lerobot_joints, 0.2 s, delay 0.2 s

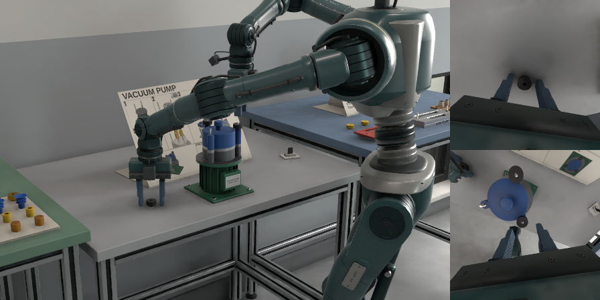R joints 111 11 -111 100 -71 72 75, 397 7 242, 0 -1 -100, 12 -99 1, 46. L joints 74 23 -104 52 -90 65 -34, 574 216 14, 0 1 -100, -91 -42 0, 46. Torso joints 460. Base. Camera -211 1540 655, 37 -87 -31, -92 -39 0
{"right_j1.pos": 111.5, "right_j2.pos": 11.2, "right_j3.pos": -110.7, "right_j4.pos": 100.4, "right_j5.pos": -71.3, "right_j6.pos": 71.8, "right_j7.pos": 75.2, "right_grip.pos": 42, "left_j1.pos": 73.7, "left_j2.pos": 23.4, "left_j3.pos": -103.7, "left_j4.pos": 51.9, "left_j5.pos": -90.4, "left_j6.pos": 65.3, "left_j7.pos": -34.4, "left_grip.pos": 42, "t1.pos": 460.0, "forward.pos": 0.0, "left.pos": 0.0, "turn_left.pos": 0.0}

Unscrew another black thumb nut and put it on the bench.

{"right_j1.pos": 110.1, "right_j2.pos": 9.4, "right_j3.pos": -112.9, "right_j4.pos": 98.7, "right_j5.pos": -72.1, "right_j6.pos": 69.5, "right_j7.pos": 85.6, "right_grip.pos": 42, "left_j1.pos": 76.7, "left_j2.pos": 25.7, "left_j3.pos": -103.4, "left_j4.pos": 56.7, "left_j5.pos": -90.3, "left_j6.pos": 67.7, "left_j7.pos": -32.3, "left_grip.pos": 42, "t1.pos": 460.0, "forward.pos": -0.1, "left.pos": 0.1, "turn_left.pos": 0.0}
